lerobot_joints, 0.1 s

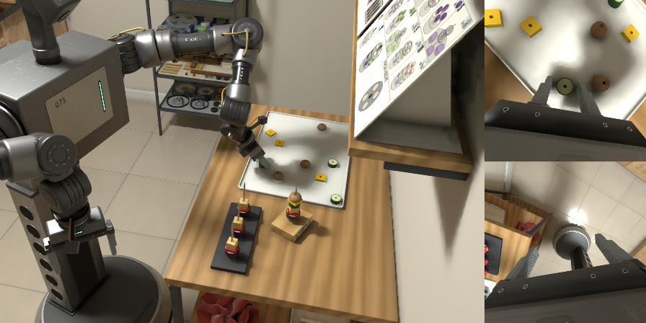R joints 131 47 -119 133 -73 21 -153, 403 -310 224, 0 0 -100, -57 -82 0, 110. L joints 102 37 -138 118 -72 -35 43, 491 417 30, 34 42 -84, 77 -64 0, 47. Torso joints 781. Base. Camera 1005 -741 1053, -35 69 -63, 88 48 3
{"right_j1.pos": 130.5, "right_j2.pos": 47.0, "right_j3.pos": -119.0, "right_j4.pos": 132.7, "right_j5.pos": -73.4, "right_j6.pos": 21.0, "right_j7.pos": -153.2, "right_grip.pos": 100, "left_j1.pos": 102.1, "left_j2.pos": 37.2, "left_j3.pos": -137.8, "left_j4.pos": 118.4, "left_j5.pos": -71.5, "left_j6.pos": -35.0, "left_j7.pos": 42.7, "left_grip.pos": 43, "t1.pos": 780.9, "forward.pos": 0.0, "left.pos": 0.0, "turn_left.pos": 0.0}

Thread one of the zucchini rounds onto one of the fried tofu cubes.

{"right_j1.pos": 130.6, "right_j2.pos": 47.1, "right_j3.pos": -119.0, "right_j4.pos": 132.8, "right_j5.pos": -73.5, "right_j6.pos": 21.1, "right_j7.pos": -153.3, "right_grip.pos": 100, "left_j1.pos": 100.8, "left_j2.pos": 37.8, "left_j3.pos": -136.7, "left_j4.pos": 118.0, "left_j5.pos": -71.9, "left_j6.pos": -36.0, "left_j7.pos": 42.3, "left_grip.pos": 43, "t1.pos": 780.2, "forward.pos": 0.0, "left.pos": 0.0, "turn_left.pos": 0.0}
